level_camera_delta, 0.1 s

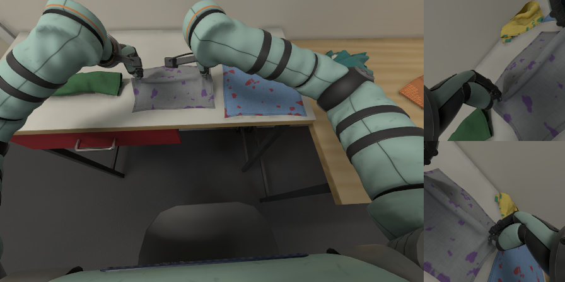R -17 340 365, -1 100 1, -3 -1 100, 0, tips 13 41 101, 19 48 105, 4 45 104. L -208 338 357, 0 100 1, 3 1 -100, 0, tips 13 -39 102, 18 -47 105, 5 -44 104. Base. Head -3 52. Camera 1242, 1 91 41, 100 -2 0

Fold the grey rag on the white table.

R501481496497499500501t504522486i497477488m500491495 L501482495497499500500t505474484i498522489m499508496 B500500500
